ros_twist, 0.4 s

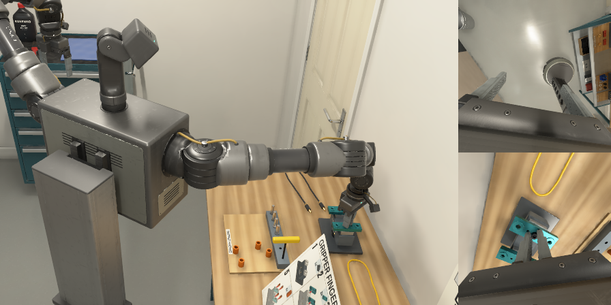R 524 -577 113, 0 0 -100, -95 30 0, 12. L 346 530 445, 0 0 -100, 0 -100 0, 110. Base. Camera -740 -729 1201, 74 37 -57, 48 -87 6

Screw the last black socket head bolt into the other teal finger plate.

right_twist: {linear: {x: 0.000, y: 0.000, z: 0.000}, angular: {x: 0.00, y: 0.00, z: -2.01}}
right_gripper: {position: 0.000}
left_twist: {linear: {x: 0.000, y: 0.000, z: 0.000}, angular: {x: 0.00, y: 0.00, z: 0.00}}
left_gripper: {position: 0.110}
cmd_vel: {linear: {x: 0.000, y: 0.000}, angular: {z: 0.000}}
